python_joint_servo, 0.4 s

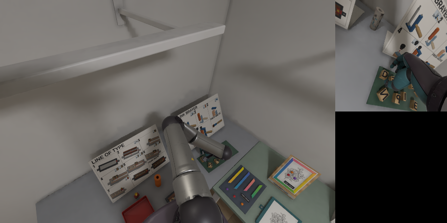R joints 16 94 -53 98 -45 -75 49, 378 -335 60, 0 0 -100, 100 -3 0, 25, tips 15 19 124, 15 75 125, 7 43 74, -10 40 66, -22 39 59. Torso joints 882. Base. Camera 17 116 973, 65 -32 -69, -44 -90 0
arm.servo_j([0.272, 1.643, -0.929, 1.702, -0.791, -1.315, 0.855])
arm.gripper.move(0.025)
arm.move_thumb(0.015, 0.019, 0.124)
arm.move_index(0.015, 0.075, 0.125)
arm.move_middle(0.007, 0.043, 0.074)
arm.move_ring(-0.010, 0.040, 0.066)
arm.move_little(-0.022, 0.039, 0.059)
torso.move(0.882)
base.move(0.000, 0.000, 0.000)

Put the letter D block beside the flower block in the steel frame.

arm.servo_j([0.293, 1.693, -0.901, 1.643, -0.770, -1.298, 0.826])
arm.move_index(0.014, 0.075, 0.125)
arm.move_middle(0.007, 0.043, 0.073)
arm.move_ring(-0.010, 0.040, 0.065)
arm.move_little(-0.021, 0.039, 0.058)
